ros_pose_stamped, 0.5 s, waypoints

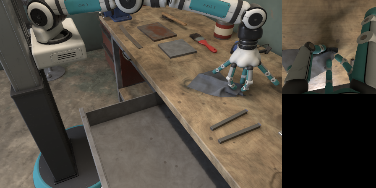R 670 -479 190, 1 -14 -99, -84 -54 7, 38, tips 0 -27 147, 113 -37 129, 16 22 147, -16 22 147, -112 -37 130. Camera 67 -951 702, 29 72 -63, 92 -39 -3
pose: {position: {x: 0.6698, y: -0.4787, z: 0.1899}, orientation: {x: 0.877, y: -0.475, z: 0.036, w: 0.060}}
gripper: {position: 0.0382}
thumb: {thumb_x: 0.0000, thumb_y: -0.0272, thumb_z: 0.1467}
index: {index_x: 0.1128, index_y: -0.0368, index_z: 0.1292}
middle: {middle_x: 0.0161, middle_y: 0.0220, middle_z: 0.1467}
ring: {ring_x: -0.0156, ring_y: 0.0219, ring_z: 0.1469}
little: {little_x: -0.1124, little_y: -0.0367, little_z: 0.1295}

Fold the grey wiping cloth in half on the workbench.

pose: {position: {x: 0.6700, y: -0.4793, z: 0.1761}, orientation: {x: 0.877, y: -0.476, z: 0.037, w: 0.060}}
gripper: {position: 0.0354}
thumb: {thumb_x: 0.0000, thumb_y: -0.0252, thumb_z: 0.1467}
index: {index_x: 0.1132, index_y: -0.0362, index_z: 0.1292}
middle: {middle_x: 0.0151, middle_y: 0.0200, middle_z: 0.1467}
ring: {ring_x: -0.0146, ring_y: 0.0199, ring_z: 0.1469}
little: {little_x: -0.1126, little_y: -0.0370, little_z: 0.1295}
